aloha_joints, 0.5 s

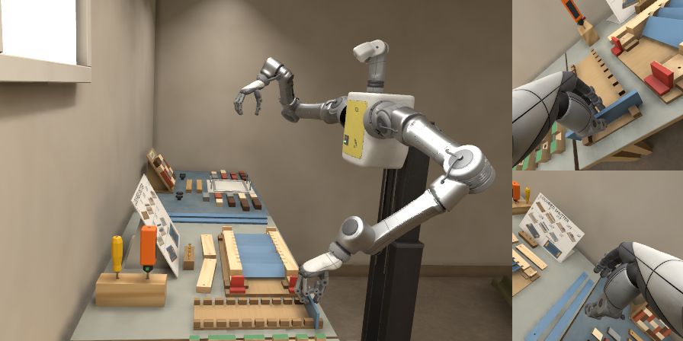R joints 40 77 -2 139 83 -96 50, 503 -322 1366, 0 0 -100, 98 21 0, 62, tips 12 12 134, 25 90 136, 6 89 136, -11 90 131. L joints -20 77 -32 107 7 -20 68, 399 536 895, 0 0 -100, -100 1 0, 12, tips 16 -36 134, 25 -65 135, 7 -64 135, -11 -43 71. Torso joints 906. Base. Camera 748 1664 1475, -14 -97 -18, -99 14 6
[-0.342, 1.350, -0.559, 1.872, 0.126, -0.348, 1.194, 0.12, 0.016, -0.036, 0.134, 0.025, -0.065, 0.135, 0.007, -0.064, 0.135, -0.011, -0.043, 0.071, 0.697, 1.335, -0.034, 2.422, 1.441, -1.682, 0.877, 0.59, 0.012, 0.012, 0.134, 0.025, 0.090, 0.136, 0.006, 0.089, 0.136, -0.011, 0.090, 0.131, 0.906, 0.000, 0.000, 0.000]

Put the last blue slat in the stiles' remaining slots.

[-0.353, 1.371, -0.548, 1.892, 0.132, -0.353, 1.203, 0.00, 0.016, -0.039, 0.134, 0.026, -0.060, 0.136, 0.007, -0.060, 0.134, -0.011, -0.043, 0.071, 0.696, 1.336, -0.033, 2.422, 1.442, -1.682, 0.877, 0.60, 0.012, 0.012, 0.134, 0.025, 0.090, 0.136, 0.006, 0.089, 0.136, -0.011, 0.090, 0.131, 0.906, 0.000, 0.000, 0.000]
